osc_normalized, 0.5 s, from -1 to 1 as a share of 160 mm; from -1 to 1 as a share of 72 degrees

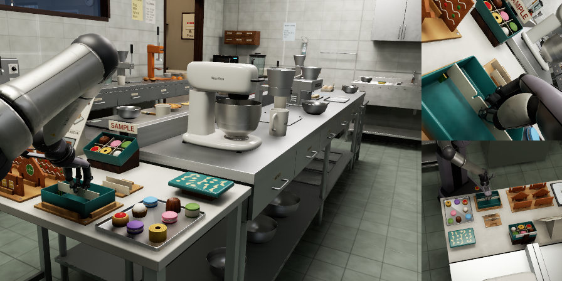R 548 -137 47, 6 -2 -100, 92 -38 6, 0, tips 13 35 104, 18 45 106, 3 44 105, -11 43 102. Base. Camera -407 -485 441, 97 -2 -25, -1 -100 4

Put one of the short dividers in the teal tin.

[0.002, -0.005, -0.055, 0.001, 0.000, 0.007, 1.00, 0.001, -0.006, -0.001, -0.001, -0.009, -0.004, 0.000, 0.000, 0.000, 0.000, 0.000, 0.000, 0.000, 0.000, 0.000]
